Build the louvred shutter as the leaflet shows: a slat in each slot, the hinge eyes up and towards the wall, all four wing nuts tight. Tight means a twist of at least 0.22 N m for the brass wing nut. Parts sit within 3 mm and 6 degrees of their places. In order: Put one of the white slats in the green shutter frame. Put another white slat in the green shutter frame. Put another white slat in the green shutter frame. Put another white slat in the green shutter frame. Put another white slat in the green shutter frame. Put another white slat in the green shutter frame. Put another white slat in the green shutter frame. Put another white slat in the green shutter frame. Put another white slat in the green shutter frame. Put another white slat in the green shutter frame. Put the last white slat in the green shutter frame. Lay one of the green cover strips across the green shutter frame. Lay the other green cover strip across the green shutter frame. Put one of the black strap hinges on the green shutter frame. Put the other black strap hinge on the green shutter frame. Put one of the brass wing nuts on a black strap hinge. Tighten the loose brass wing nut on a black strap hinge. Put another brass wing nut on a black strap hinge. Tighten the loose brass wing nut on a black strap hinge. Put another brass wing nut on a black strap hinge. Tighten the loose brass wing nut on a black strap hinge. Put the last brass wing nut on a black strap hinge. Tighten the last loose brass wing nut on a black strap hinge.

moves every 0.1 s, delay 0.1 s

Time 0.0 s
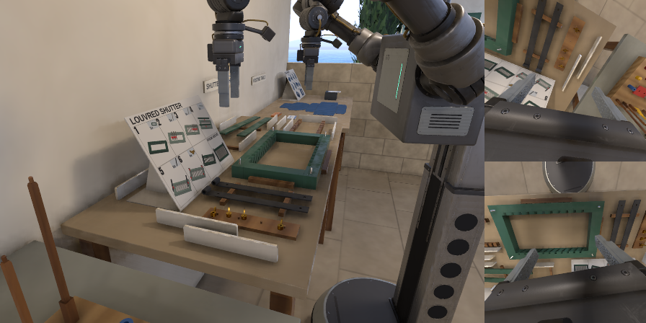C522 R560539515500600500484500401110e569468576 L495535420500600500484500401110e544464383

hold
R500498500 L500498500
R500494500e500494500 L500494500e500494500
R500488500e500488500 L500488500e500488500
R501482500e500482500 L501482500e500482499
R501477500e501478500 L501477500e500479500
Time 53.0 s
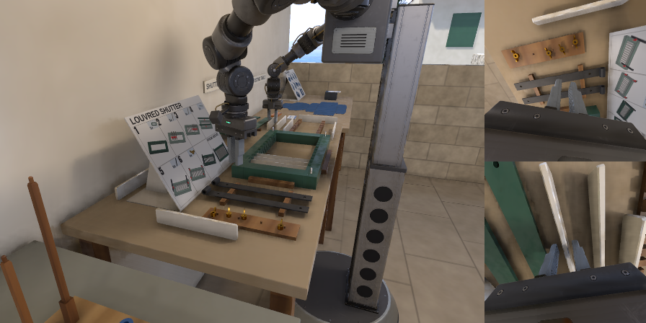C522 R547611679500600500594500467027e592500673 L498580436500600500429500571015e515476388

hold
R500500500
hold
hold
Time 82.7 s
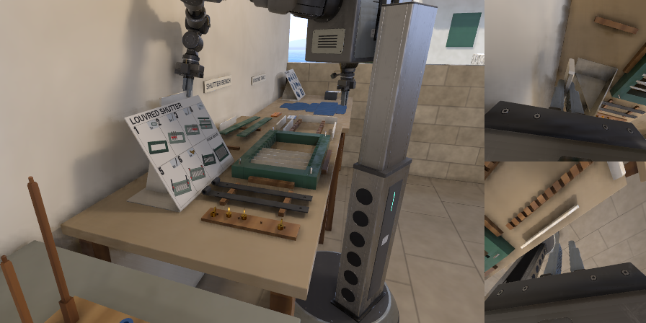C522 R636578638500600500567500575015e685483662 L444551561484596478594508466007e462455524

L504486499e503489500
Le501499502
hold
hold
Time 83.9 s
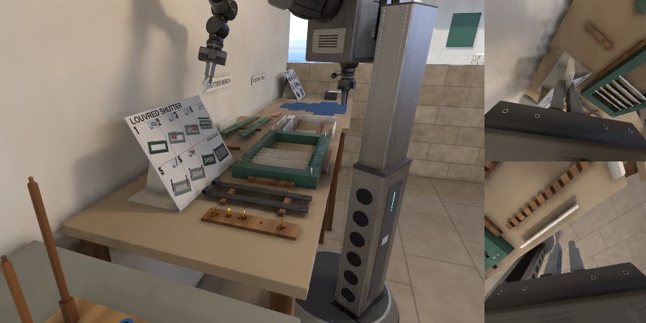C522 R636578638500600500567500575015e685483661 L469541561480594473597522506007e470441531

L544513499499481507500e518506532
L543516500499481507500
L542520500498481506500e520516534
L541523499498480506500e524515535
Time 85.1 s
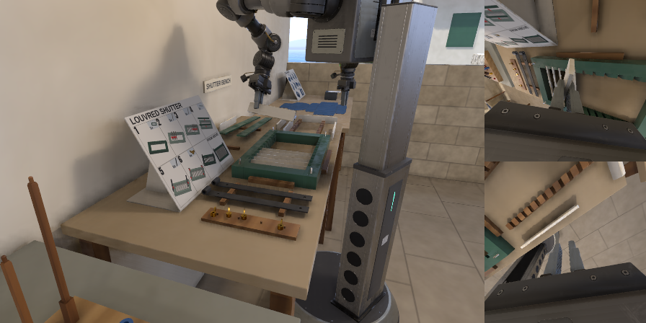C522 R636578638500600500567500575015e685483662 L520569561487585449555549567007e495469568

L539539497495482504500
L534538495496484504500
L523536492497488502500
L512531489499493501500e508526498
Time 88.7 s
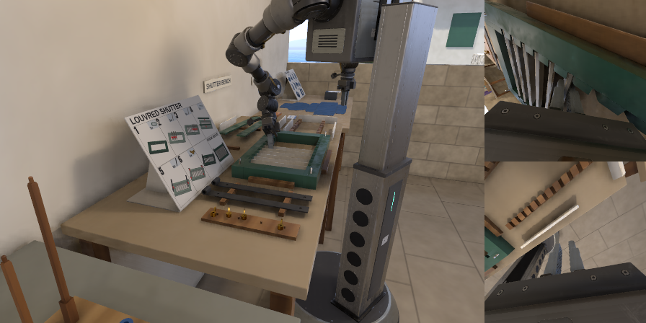C522 R636578638500600500567500575015e685483662 L534610547505579439529558576007e501509563

hold
hold
hold
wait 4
R490500505501505499500 L500500500500500500515
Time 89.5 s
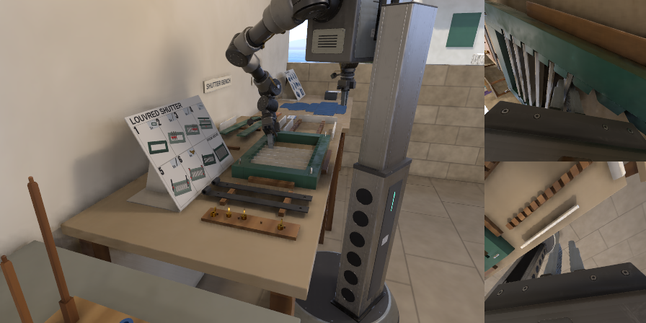C522 R636578638500600500567500575015e685483662 L534610547505579439529558576007e501509563

R479501510501511498500 L500498501500500500508
R468502516501516498500 L499489508
R462502519502518497532 L497478517501500500500
R459501520502519497500e448497512 L492466520503498500500
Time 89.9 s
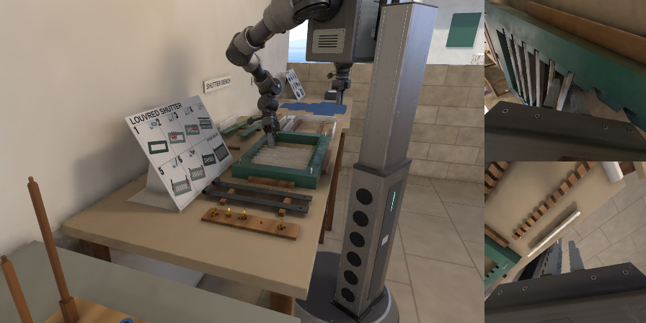C522 R629579641502600501576498565015e677484665 L534609548505579439529558576015e501508563

R459499519502520497500e446489511 L484459515505496501500
R461499518502520497500e449490507 L473466496510494501500
R462500518502520496500 L465477475514491502500
R460501519502520496500 L460483462516489503500
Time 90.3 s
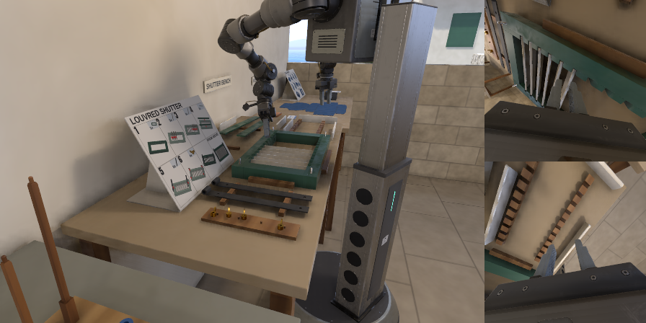C522 R613579649507600502590493542045e656481669 L528595553506583445524552582015e490495561

R459501519502519496500e453498499 L460485461517489503500
R461502518501519497500e453493497 L461486462517490503500e448482423
R462503519501519497500 L461486463516489504500e456488414
R462503519501520497500 L462485462516489505500
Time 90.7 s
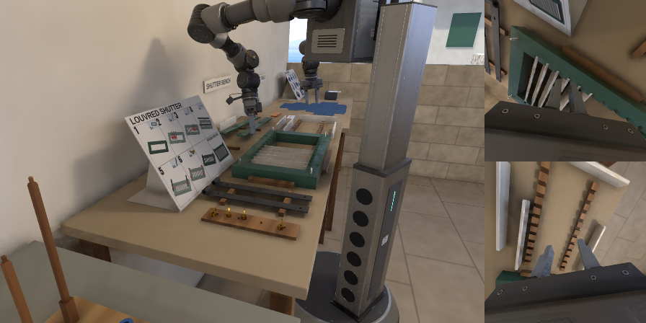C522 R597580656513599501598487516047e638480669 L511589538509594468509532594015e466486533

R462502517500519496500e456501490 L463485462515490506500e475491404
R461502517500520496500e452499487 L464485464514490506500e486494402
R460501517500519497500e452501484 L468487468513491506500e495494408
R463501516500518497500 L476490475510493505500e502493430
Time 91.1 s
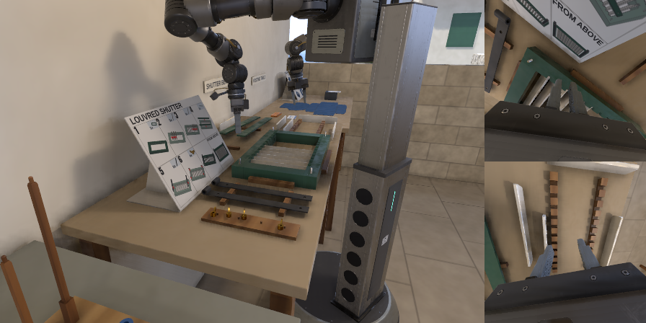C522 R581581664518598497598482488047e619480664 L497582523504599489493511599015e455482495

R470502514500515497500 L485493484506496503500e504493456
R478502511500511498500 L493496493
R486502508500507499500
R493501505 L501500501500500500500
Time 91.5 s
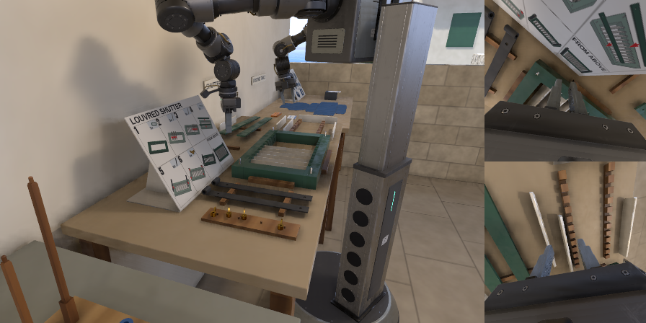C522 R568581669521597492592477468047e603483657 L489579515500600500486500599015e457480474

R498500501501501500500
hold
hold
hold
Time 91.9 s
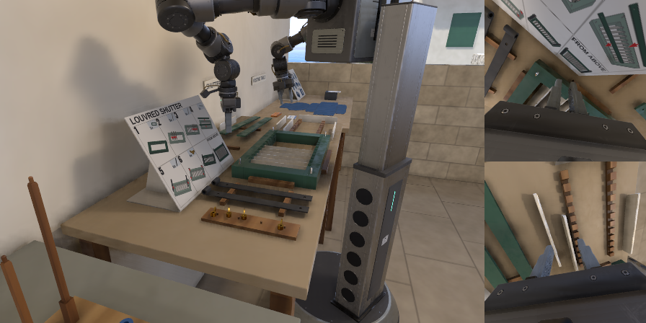C522 R566582670521597492591477465047e600484655 L489579516500600500486500599015e457480474

hold
hold
hold
R499508491
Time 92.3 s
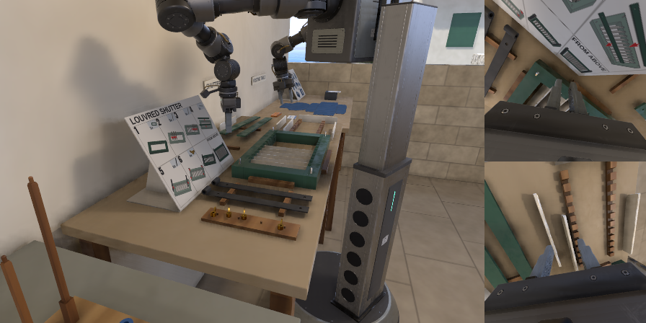C522 R566582670521597492591477465047e601484655 L489579516500600500486500599015e457480474

R497517481
R496527471
R496532466
R496537465
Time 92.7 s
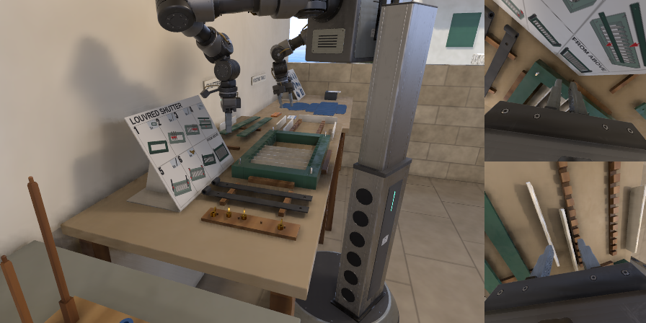C522 R565588663521597492591477465047e600488654 L490579516500600500486500599015e457480474

R496539469
R500540479
R504537490
R505529496
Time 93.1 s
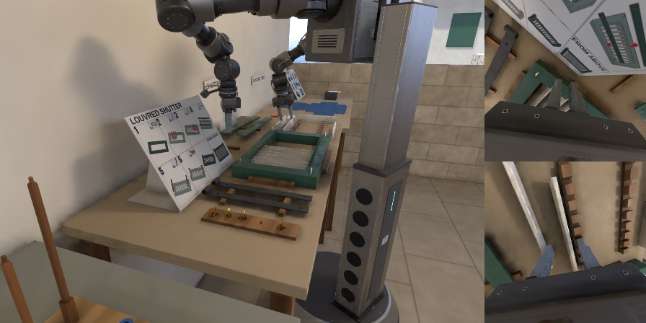C522 R564603651521597492591477465047e598499650 L489579515500600500486500599015e457480474

R503519498
R501509498
hold
hold
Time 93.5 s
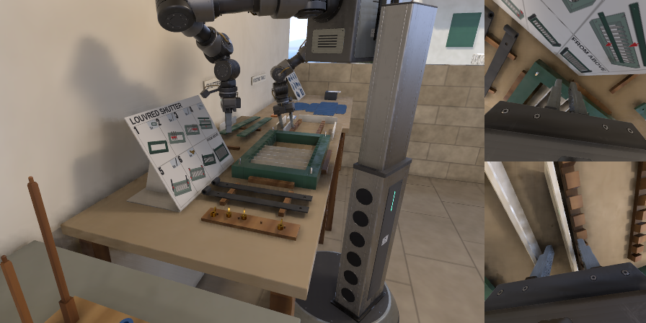C522 R566612650521597492591477465047e597505647 L489579516500600500486500599015e457480474

R501500500500500500460
R501500501500500500460
R500500501500500500460
hold
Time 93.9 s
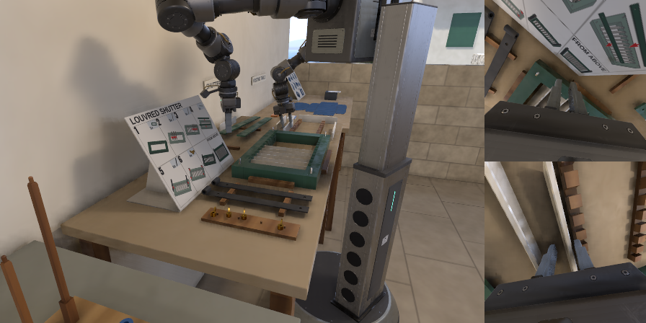C522 R566612650521597492591477465027e597505647 L489579515500600500486500599015e457480474

hold
hold
hold
hold
R500486499
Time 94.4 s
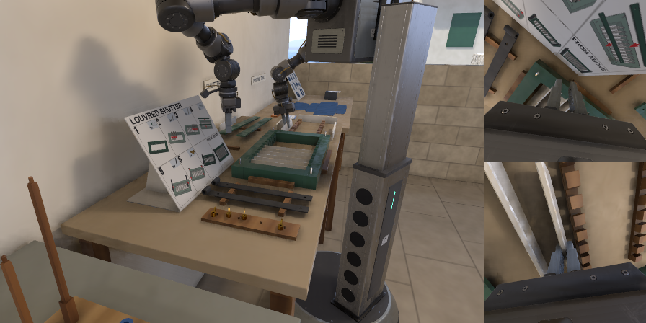C522 R566612650521597492591477465007e597505647 L489579516500600500486500599015e457480474

R500473497500499501500
R499463489500494504500e514470521
R499464478501488506500
R498472471502484508500
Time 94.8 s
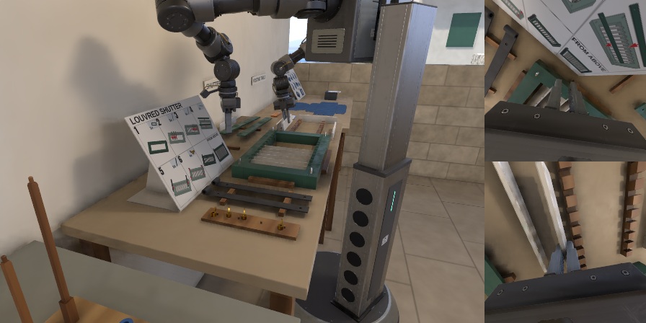C522 R565603648519598493592479468007e600499652 L489579516500600500486500599015e457480474

R497483468501483509500
R495489467501482510500
R494491467501482510500
R495490466500482510500
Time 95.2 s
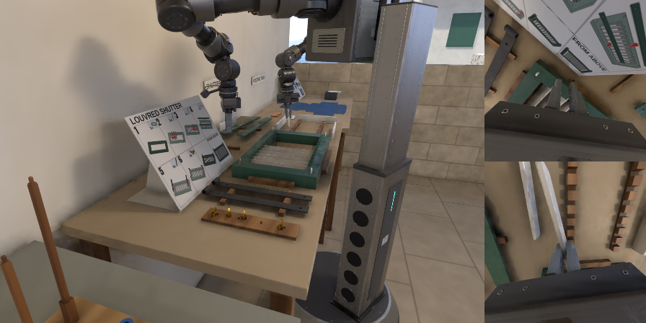C522 R564595636508600499599492490007e606492656 L490579515500600500486500599015e457480474

R495490465499482510500
R496490465499482510500
R495492465498482509500
R495494465497482509500
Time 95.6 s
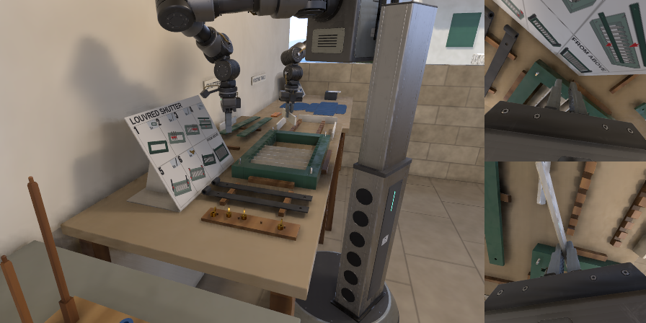C522 R562591622494600499599506516007e607491657 L489579516500600500486500599015e457480474

R495495464497482509500
R496496465497482510500e501506499
R496497466497482510500e501506499
R498497465496482509500
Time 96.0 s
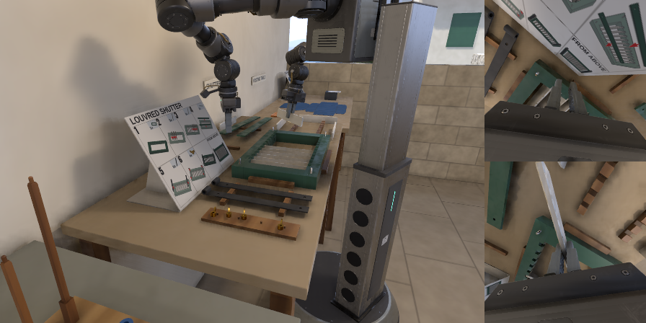C522 R560589608482598492590519539007e607493657 L489579516500600500486500599015e457480474

R499497463495482509500
R498498463495482509500
R498499463494482509500
R498499463494482508500
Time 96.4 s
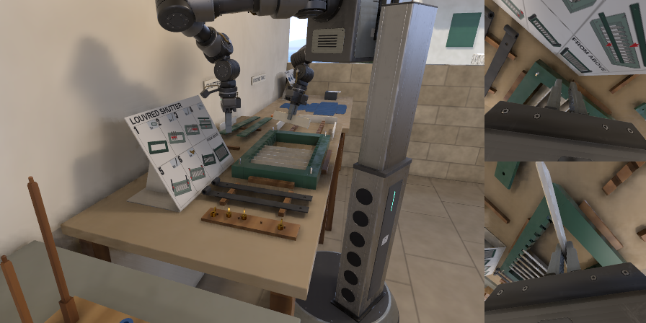C522 R559588593473595481574533559007e608498656 L489579516500600500486500599015e457480474

R498499461493482507500
R497500461493482507500
R497503462492482507500
R496506462492482507500
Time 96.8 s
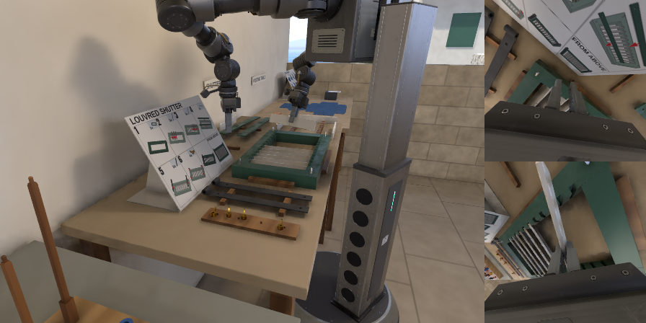C522 R559588578471589465553545572007e608505654 L489579516500600500486500599015e457480474

R497510462493483506500e492519487
R496516468495488504500e491520485
R496520474496492503500e492520484
R496518482e495517487
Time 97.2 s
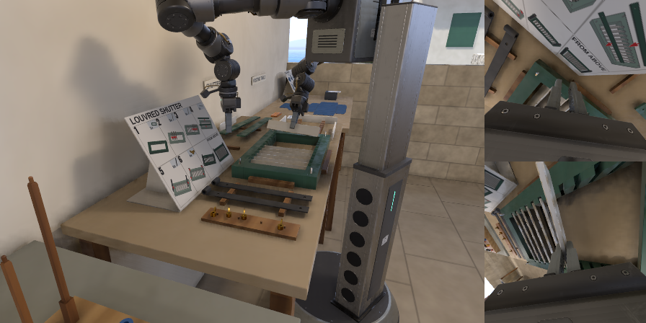C522 R557592563473583451532556577007e605512648 L489579516500600500486500599015e457480474

R498512489
R500507495500500500500
hold
R500500500
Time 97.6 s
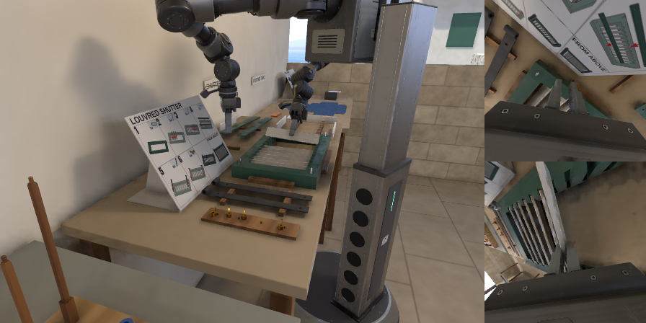C522 R556597558474582448529558577007e604518644 L489579515500600500486500599015e457480474

hold
hold
R498503498
R497507495
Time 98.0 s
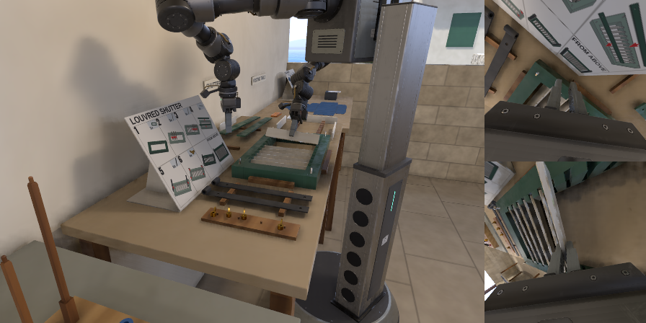C522 R556597558474582448529558576007e604518644 L489579516500600500486500599015e457480474

R498509493
R499508494500499499500
R499506495499498498500
R498506495499497497500
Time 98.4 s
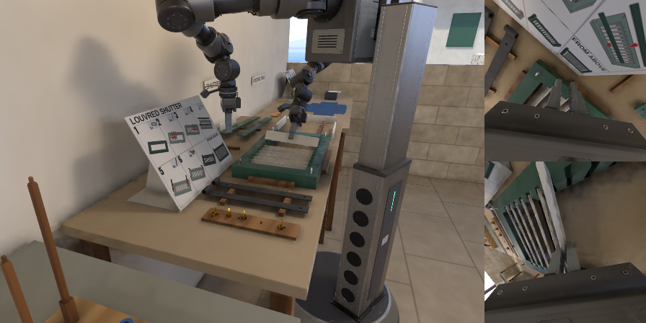C522 R555600556475582448529557577007e602520642 L489579516500600500486500599015e457480474

R498506495499498497500
R498506496499499498500
R498506497 L500500499
hold
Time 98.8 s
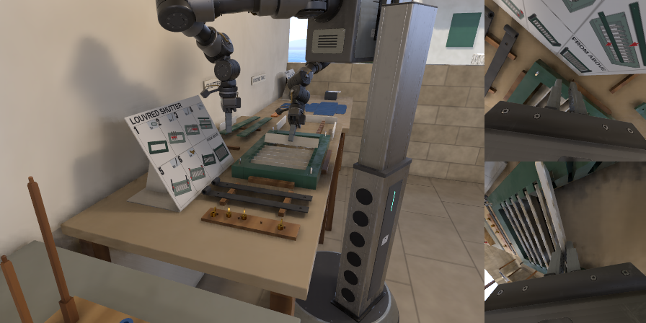C522 R555602554479582446528558577007e600520640 L490579516500600500486500599015e457480474

hold
hold
hold
R499497503500501499500
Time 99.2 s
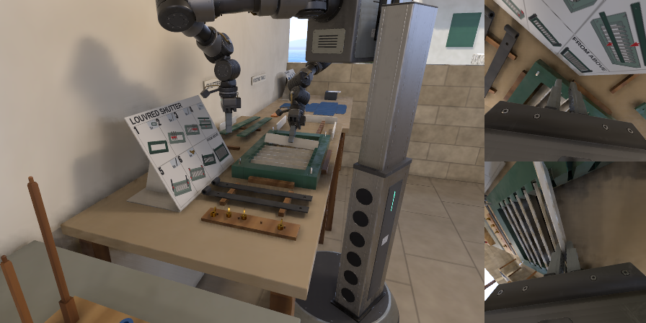C522 R555603554479582446528558577007e600521639 L490579515500600500486500599015e457480474

R499492506501502500500
R500488508501502502500
R503486508501502503500
R504488507500502502500
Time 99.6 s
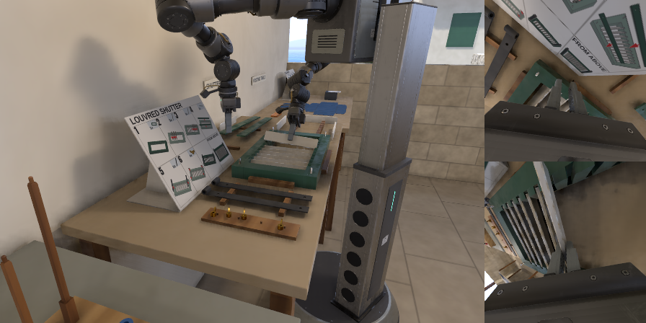C522 R554601556477582448528557577007e601519641 L489579515500600500486500599015e457480473

R503492505500502502500
R501496503500501501500
R500499501
hold
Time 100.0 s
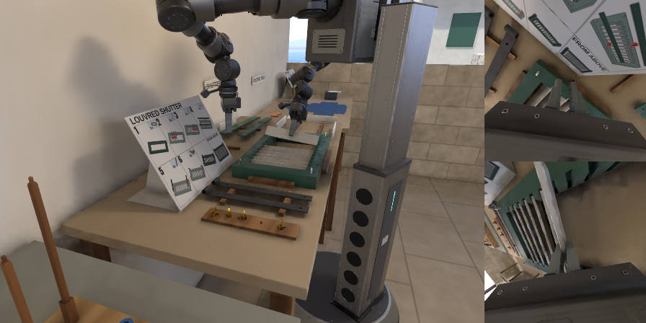C522 R555597558474582448529558577007e604518644 L490579515500600500486500599015e457480473

hold
hold
R501503498499498498500
R500506496499497496500
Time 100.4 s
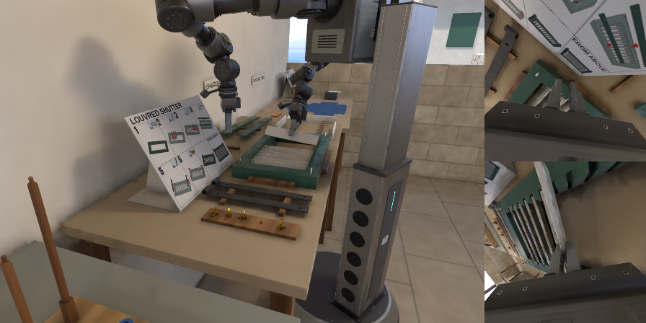C522 R555597558474582448529558577007e604518644 L489579515500600500486500599015e457480474

R500509494
R501510493499499498500
R501510493499498498500
R500508494499497497500
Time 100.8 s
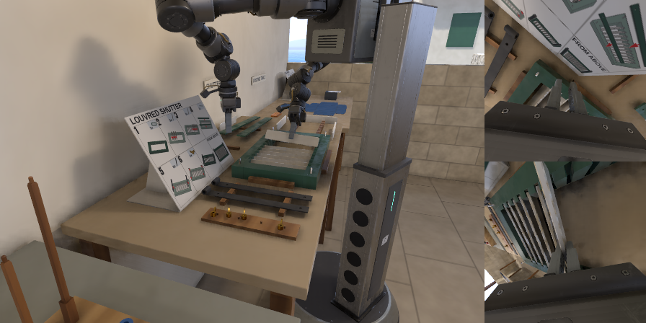C522 R555600555479582447529557577007e601519641 L489579515500600500486500599015e457480474

R498507495499498497500
R497506496499499498500
R498504497
R499501498
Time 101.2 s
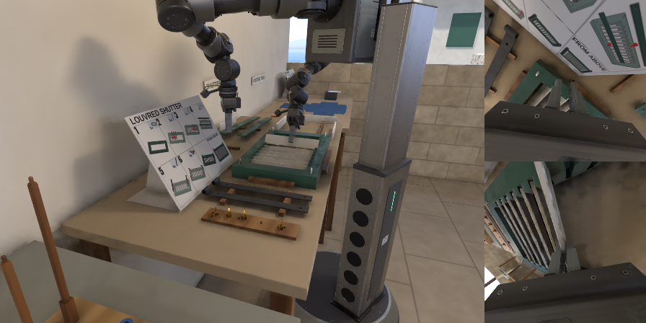C522 R555604554484582445529557577007e599521639 L489579515500600500486500599015e457480474

R500499499500500500500
hold
R500499499
R499503497
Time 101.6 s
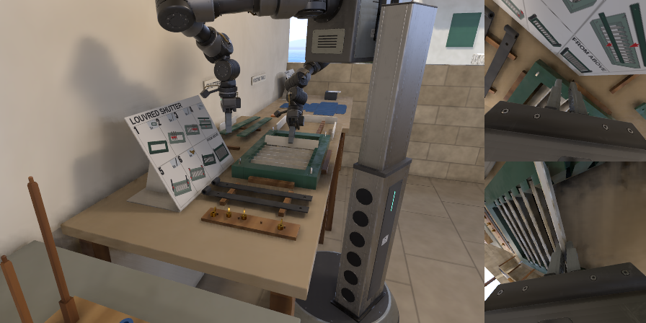C522 R555604553484582445529557577007e598521638 L489579515500600500486500599015e457480474

R497510492
R495516489
R495517489
R496513492
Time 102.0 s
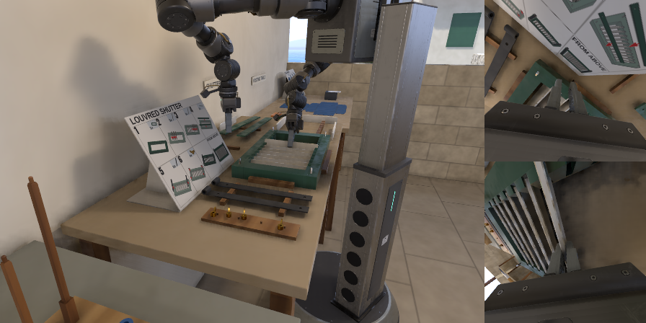C522 R554608551484582445529557577007e597523635 L489579515500600500486500599015e457480474

hold
hold
hold
R499500501500500500514
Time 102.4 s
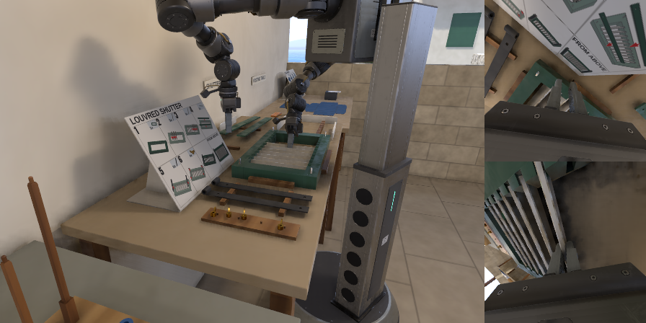C522 R553611549484582445529557577007e597526633 L490579515500600500486500599015e457480474

R499500501500500500508
hold
hold
hold
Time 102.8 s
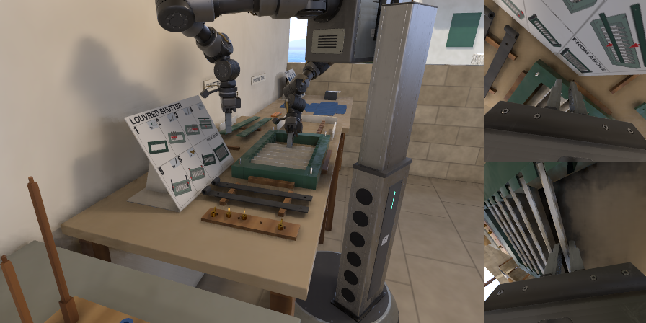C522 R553611549484582445529557577015e597526633 L489579515500600500486500599015e457480474

hold
R501499501
R503490507
R505479515
R509467525500502500500e509473528
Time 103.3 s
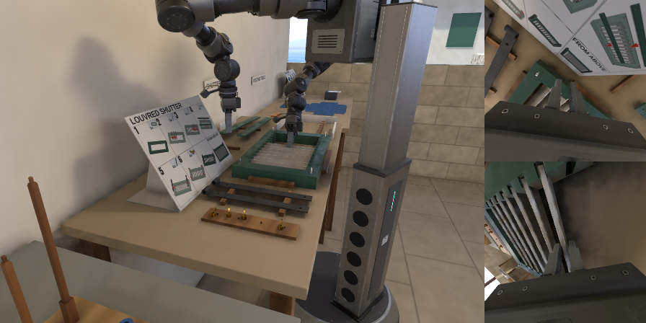C522 R553608551484582445529557577015e597525634 L489579515500600500486500599015e457480474

R514463532501504499500
R522470537503509498500
R527481537505514497500
R528490536506517496500
